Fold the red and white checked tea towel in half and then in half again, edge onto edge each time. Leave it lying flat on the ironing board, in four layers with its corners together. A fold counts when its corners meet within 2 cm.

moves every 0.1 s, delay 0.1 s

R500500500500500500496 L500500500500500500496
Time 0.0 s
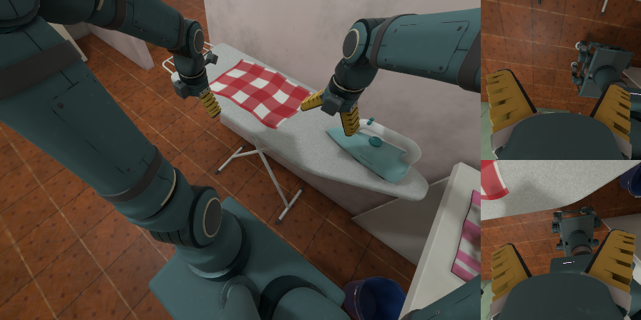C561 R554599331500600500576500435087e557518252 L468610355500600500576500435087e447512289

R497500506500496500500 L500500507500504500500
R492501515500490500492 L499501519500509500492
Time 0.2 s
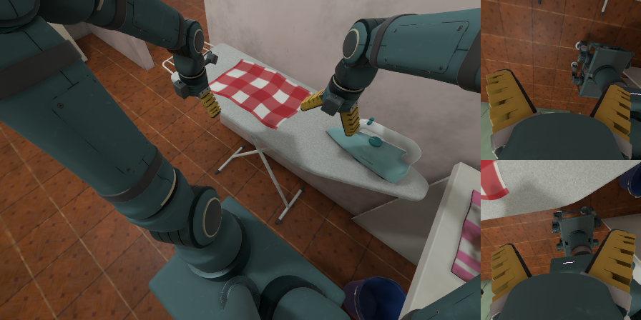C561 R554599331500600500576500435087e557518252 L468610355500600500576500434087e447512289

R487503524500485500500 L499502530500514500500
R486505529500482500487 L499503536500517500487
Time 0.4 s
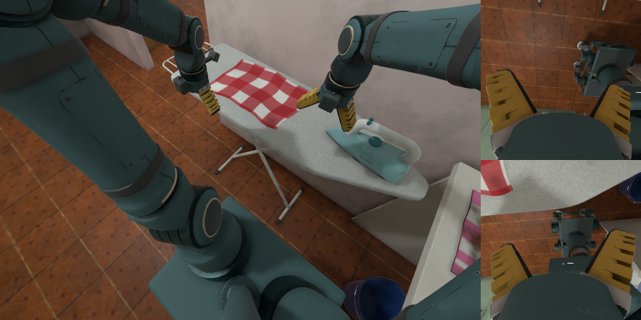C561 R551599335500600500582500442086e557519255 L468610360500600500570500429086e447512292

R485507529500481500500 L499503536500518500500
R486509527500481500495 L499504536500518500495
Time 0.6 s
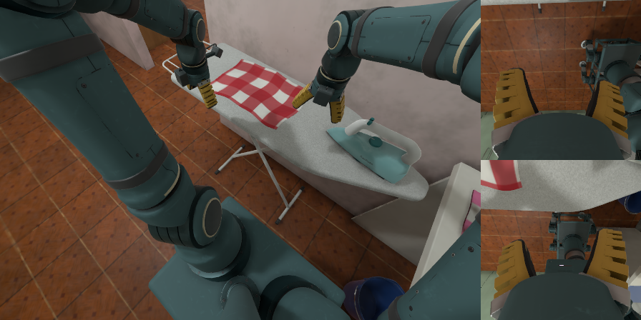C561 R548600341500600500589500454075e556522260 L468611367500600500560500420075e449514298

R486511527500480500500 L498506536500518500500
R486513528500480500494 L498508537501518500494
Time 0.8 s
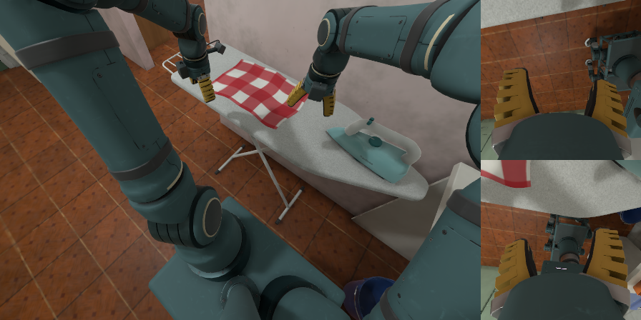C561 R545602346500600500594500467071e555526266 L467612375500600499549499413071e451516305

R486515527501481500500 L499509536501518500500
R486517525501481500494 L499509536501518500494
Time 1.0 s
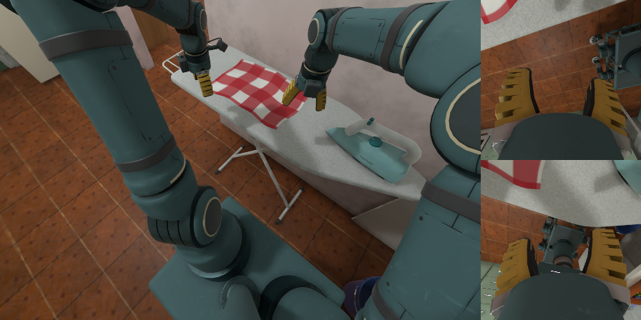C561 R542605352500600499598500481066e554530271 L467613383500600500537500407066e452519311

R488519524501481500500 L499510535500518500500
R488521523500480500494 L499512535500519500494
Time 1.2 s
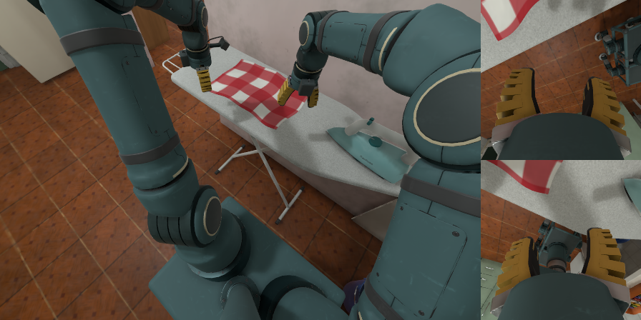C561 R539609357500600500600500495061e553534276 L467615390500600500525500403061e454522318

R489522522500480500500 L499514534501518500500
R489523521500481500494 L499515533501518500494
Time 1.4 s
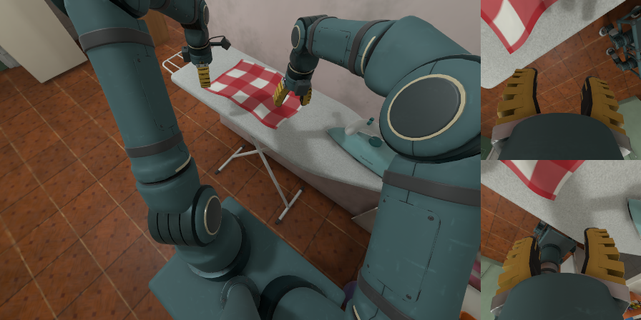C561 R537613362500600500600500510056e552540281 L466618397500600500511499401057e455526324

R490525519501481500500 L499517532501518500500
R491527517501481500500 L499519531501518500500
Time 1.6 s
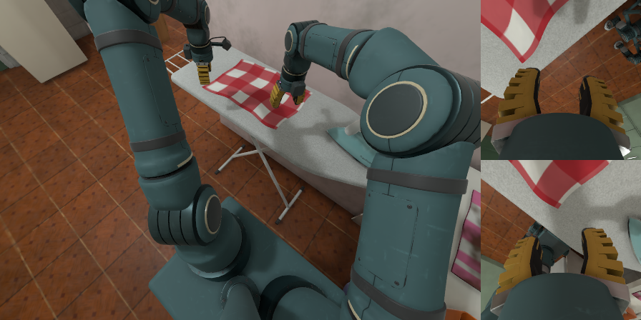C561 R535618367500600500597500523052e551546286 L466621405500600500498500400052e455531330

R493528515500481500500 L499521530500518500500
R493529513500481500500 L500522528500518500500
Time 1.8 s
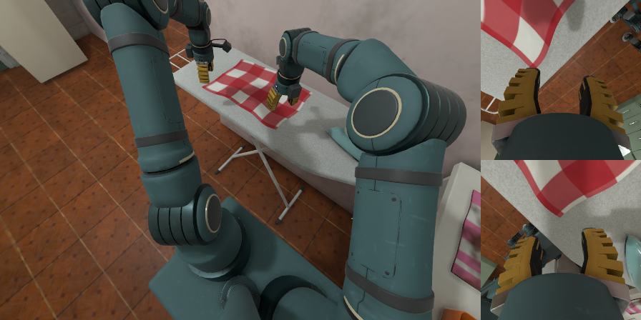C561 R533624370500600500593500537052e550551289 L466625411500600500484500401052e456536335

R494530512501481500500 L499525526501517500500
R494530510501481500500 L499527523501517500500
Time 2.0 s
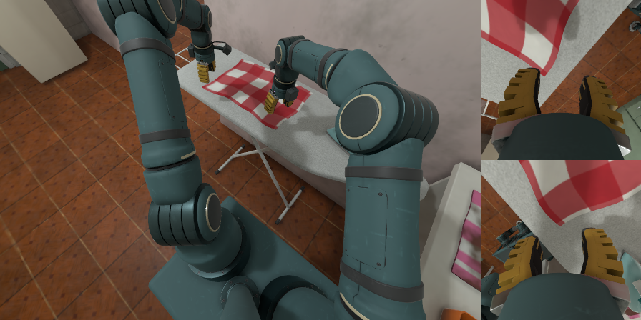C561 R532631373500600500587500550052e549557293 L466630417500600500471500404052e456542341

R496531508500481500500 L499530519501518500500
R497532506500481500500 L500532515501518500500
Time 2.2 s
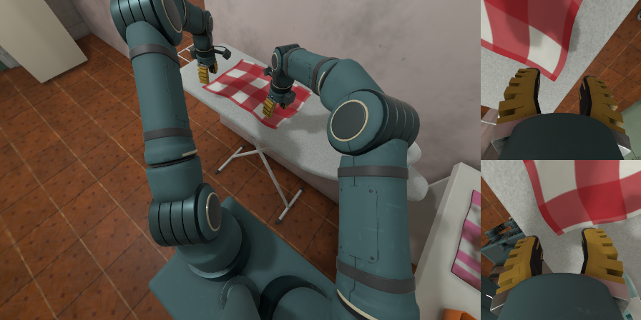C561 R531637375500600500579500562052e548562295 L466636422500600500459500409052e457549346

R499529503500483500500 L499530510500516500500
R499524501500486500500 L500526506500513500500
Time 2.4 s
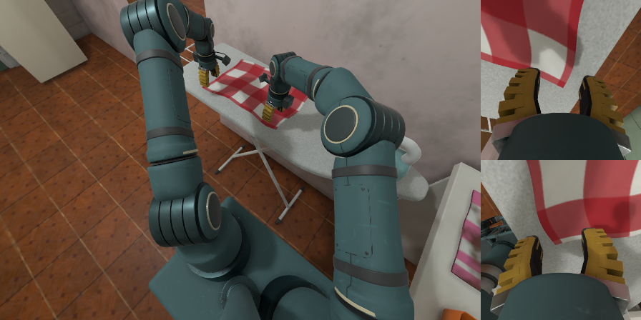C561 R530644376500600500569500572052e548567297 L466643425500600500448500415052e456554349

R500515501501491500500 L500517503501509500500
hold
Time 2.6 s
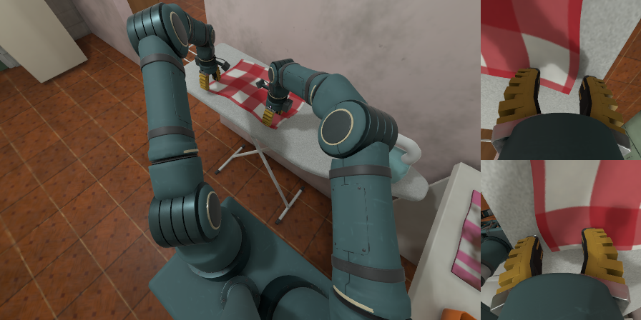C561 R530648376500600500563500578052e548571298 L466648426500600500440500420052e456559351

R500501500500499500500
hold
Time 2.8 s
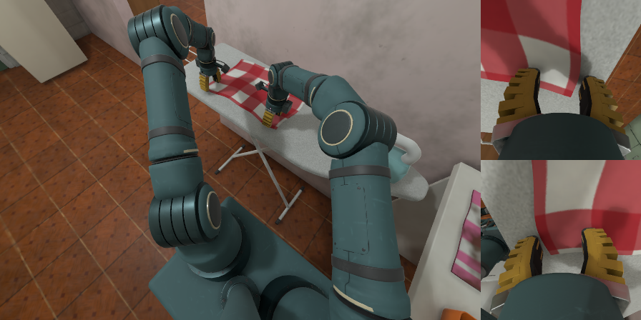C561 R530649376500600501561499579052e548571299 L466649426500600500439501421052e456560352

L500500500
hold
